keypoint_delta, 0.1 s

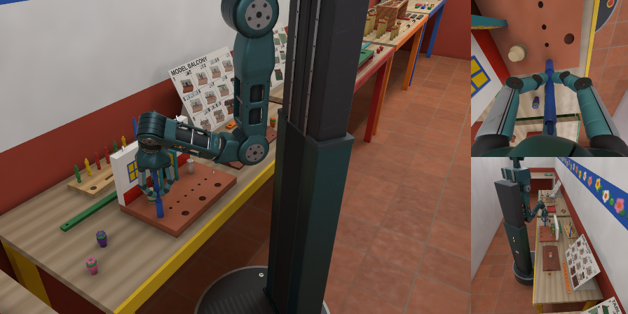R -218 653 874, 1 100 0, 33 0 -94, 7, tips 0 -12 152, 11 6 152, -11 6 152. Base. Camera 774, 0 53 85, 100 0 0

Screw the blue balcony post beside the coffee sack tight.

R500499500498500504501500496t500497500i502502500m498502500
